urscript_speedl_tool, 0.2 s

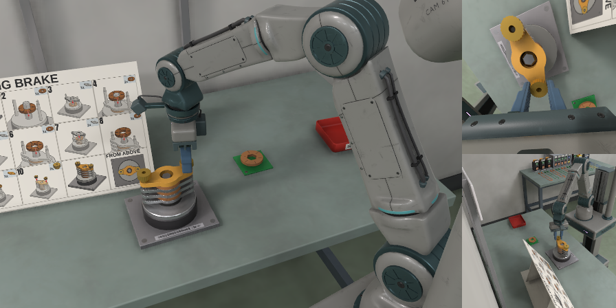R -101 668 838, 0 100 0, -10 0 100, 28. Camera 1657, -1 61 79, 100 1 0

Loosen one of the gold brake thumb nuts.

speedl(in_tool([0.000, 0.000, 0.000, 0.00, 0.01, -2.25]), a=5)
rq_move(254)
